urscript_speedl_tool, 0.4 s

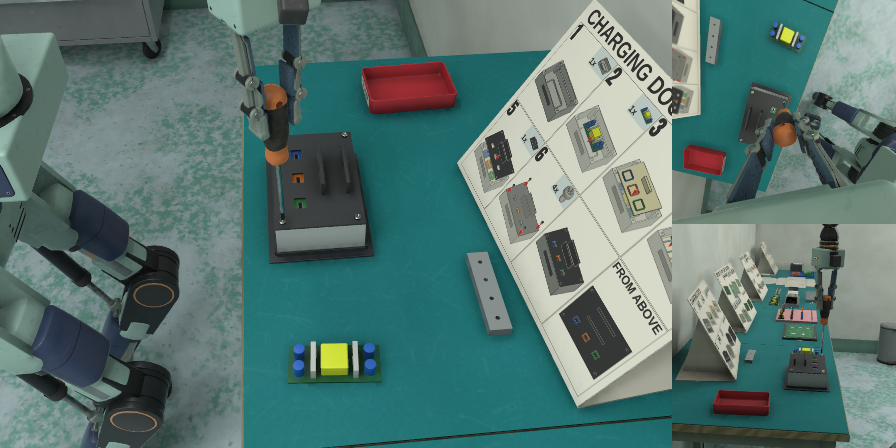R -68 445 578, 0 100 -1, -78 0 -63, 31. Base. Camera 687, 0 74 68, 100 0 0

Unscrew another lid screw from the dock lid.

speedl(in_tool([-0.004, 0.005, 0.001, 0.00, 0.00, 2.21]), a=5)
rq_move(255)
set_base([0.000, 0.000, 0.000])
